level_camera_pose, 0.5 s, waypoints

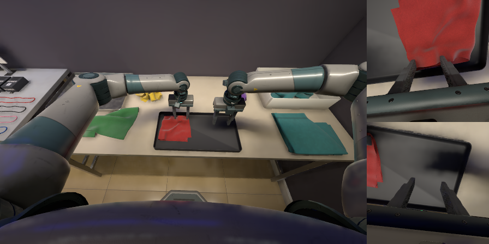R 202 580 395, 0 100 0, 100 0 -3, 66. L -13 648 483, 0 100 -1, -100 0 3, 62. Base. Camera 678, 0 83 56, 100 0 0
R551645349500600500600500497066 L497662371500600499400500503062 B500500500

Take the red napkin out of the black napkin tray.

L497665370500600499400500503062
